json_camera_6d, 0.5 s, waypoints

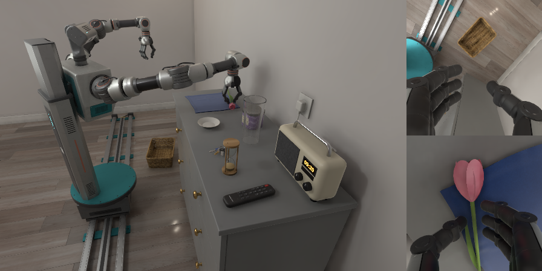R 162 -207 1374, 0 86 51, -100 -1 2, 20, tips 0 -20 145, 23 18 147, 0 18 146, -23 19 147. L -418 -605 1813, 1 86 51, 74 -35 58, 35, tips 0 27 145, 23 -26 146, 0 -26 146, -23 -26 146. Base. Camera 1375, 0 -86 -51
{"right": {"position": [0.162, -0.207, 1.374], "rotation": [-0.021, 0.510, -0.860, -1.000, -0.008, 0.019], "gripper": 0.020, "thumb": [0.000, -0.020, 0.145], "index": [0.023, 0.018, 0.147], "middle": [0.000, 0.018, 0.146], "ring": [-0.023, 0.019, 0.147]}, "left": {"position": [-0.418, -0.605, 1.813], "rotation": [-0.676, -0.370, 0.637, 0.737, -0.346, 0.581], "gripper": 0.035, "thumb": [0.000, 0.027, 0.145], "index": [0.023, -0.026, 0.146], "middle": [0.000, -0.026, 0.146], "ring": [-0.023, -0.026, 0.146]}, "base": [0.000, 0.000, 0.000]}

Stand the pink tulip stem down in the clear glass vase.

{"right": {"position": [0.163, -0.197, 1.380], "rotation": [-0.022, 0.511, -0.859, -1.000, -0.008, 0.020], "gripper": 0.019, "thumb": [0.000, -0.017, 0.145], "index": [0.023, 0.015, 0.147], "middle": [0.000, 0.016, 0.146], "ring": [-0.023, 0.016, 0.147]}, "left": {"position": [-0.418, -0.605, 1.813], "rotation": [-0.676, -0.371, 0.637, 0.737, -0.346, 0.581], "gripper": 0.036, "thumb": [0.000, 0.027, 0.145], "index": [0.023, -0.026, 0.146], "middle": [0.000, -0.026, 0.146], "ring": [-0.023, -0.026, 0.146]}, "base": [0.000, 0.000, 0.000]}
